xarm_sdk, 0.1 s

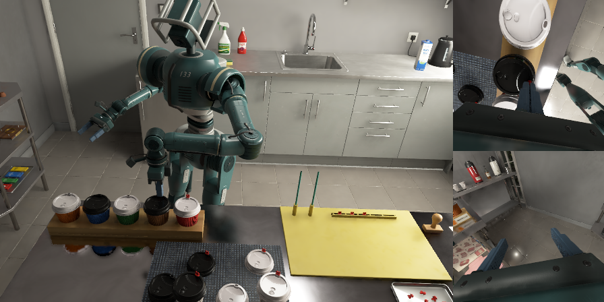R 362 -371 84, 93 0 -37, 0 -100 0, 89. L 452 266 136, 0 0 -100, -76 -64 0, 1. Base. Camera 1051 1059 898, -66 -55 -52, -65 76 3
right.set_servo_cartesian([362.3, -371.3, 83.6, 179.5, -68.1, 0.7])
right.set_gripper_position(684)
left.set_servo_cartesian([451.8, 266.5, 136.4, 180.0, 0.1, -49.9])
left.set_gripper_position(6)
base.move(0.0, 0.0, 0.0)

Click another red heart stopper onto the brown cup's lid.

left.set_servo_cartesian([451.6, 265.8, 132.0, 180.0, 0.1, -49.9])
left.set_gripper_position(0)
base.move(0.0, 0.2, 0.0)
